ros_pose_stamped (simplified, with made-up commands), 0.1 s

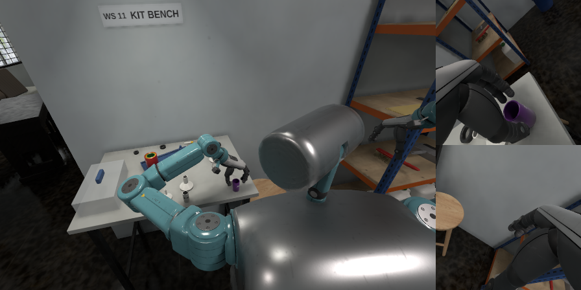R 415 -386 223, 0 0 -100, 100 0 0, 96, tips 15 -12 123, 21 106 124, 4 106 125. L 482 127 50, 0 0 -100, -26 97 0, 47, tips 16 -16 125, 21 -78 126, 4 -78 125. Base. Camera -119 222 616, 84 -3 -53, -7 -100 -4
right_pose: {position: {x: 0.4146, y: -0.3857, z: 0.2231}, orientation: {x: -0.707, y: -0.707, z: 0.000, w: 0.000}}
right_gripper: {position: 0.0960}
right_thumb: {thumb_x: 0.0151, thumb_y: -0.0119, thumb_z: 0.1231}
right_index: {index_x: 0.0212, index_y: 0.1056, index_z: 0.1242}
right_middle: {middle_x: 0.0040, middle_y: 0.1062, middle_z: 0.1253}
left_pose: {position: {x: 0.4824, y: 0.1267, z: 0.0504}, orientation: {x: -0.130, y: 0.991, z: 0.000, w: 0.001}}
left_gripper: {position: 0.0472}
left_thumb: {thumb_x: 0.0156, thumb_y: -0.0157, thumb_z: 0.1246}
left_index: {index_x: 0.0214, index_y: -0.0778, index_z: 0.1257}
left_middle: {middle_x: 0.0037, middle_y: -0.0781, middle_z: 0.1250}
base: {forward: 0.0000, left: 0.0000, turn_left: 0.000}

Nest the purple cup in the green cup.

left_pose: {position: {x: 0.4824, y: 0.1266, z: 0.0505}, orientation: {x: -0.130, y: 0.991, z: 0.000, w: 0.001}}
left_gripper: {position: 0.0369}
left_thumb: {thumb_x: 0.0155, thumb_y: -0.0209, thumb_z: 0.1238}
left_index: {index_x: 0.0206, index_y: -0.0727, index_z: 0.1249}
left_middle: {middle_x: 0.0037, middle_y: -0.0734, middle_z: 0.1250}
base: {forward: 0.0001, left: 0.0001, turn_left: 0.000}
